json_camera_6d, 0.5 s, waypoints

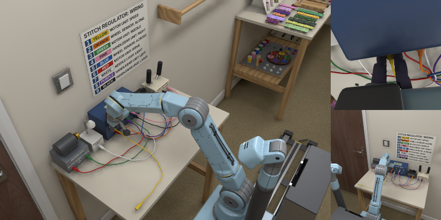R -238 84 1402, -21 60 77, 60 -55 59, 11. Base. Camera 1939, -1 -74 -67
{"arm": {"position": [-0.238, 0.084, 1.402], "rotation": [-0.775, -0.583, 0.244, 0.596, -0.546, 0.589], "gripper": 0.011}, "base": [0.000, 0.000, 0.000]}

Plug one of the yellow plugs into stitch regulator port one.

{"arm": {"position": [-0.245, 0.081, 1.407], "rotation": [-0.775, -0.585, 0.240, 0.595, -0.548, 0.588], "gripper": 0.000}, "base": [0.000, 0.000, 0.000]}
